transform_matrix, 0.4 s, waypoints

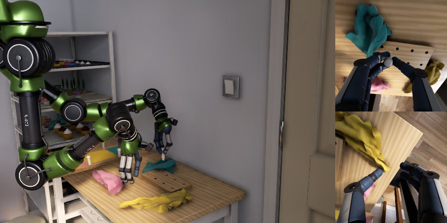R 339 -366 924, 0 0 -100, -84 -54 0, 38, tips 0 -28 145, 12 27 146, -12 27 147. L 616 -173 904, 0 0 -100, 2 -100 0, 0, tips 0 8 144, 12 -11 146, -12 -7 146. Base. Camera -204 -1303 1383, 59 78 -21, 80 -60 -3
right matrix: 0.539 -0.842 -0.005 0.339 -0.842 -0.539 0.000 -0.366 -0.003 0.004 -1.000 0.924; gripper: 0.038; thumb: 0.000 -0.028 0.145; index: 0.012 0.027 0.146; middle: -0.012 0.027 0.147
left matrix: 1.000 0.019 0.001 0.616 0.019 -1.000 0.002 -0.173 0.001 -0.002 -1.000 0.904; gripper: 0.000; thumb: 0.000 0.008 0.144; index: 0.012 -0.011 0.146; middle: -0.012 -0.007 0.146
base: 0.000 0.000 0.000

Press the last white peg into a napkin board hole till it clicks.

right matrix: 0.539 -0.842 -0.005 0.339 -0.842 -0.539 0.000 -0.366 -0.002 0.004 -1.000 0.924; middle: -0.012 0.026 0.147
left matrix: 0.904 0.428 0.003 0.660 0.428 -0.904 0.004 -0.008 0.005 -0.002 -1.000 0.912; thumb: 0.000 0.003 0.142; index: 0.012 -0.004 0.144; middle: -0.012 -0.004 0.145
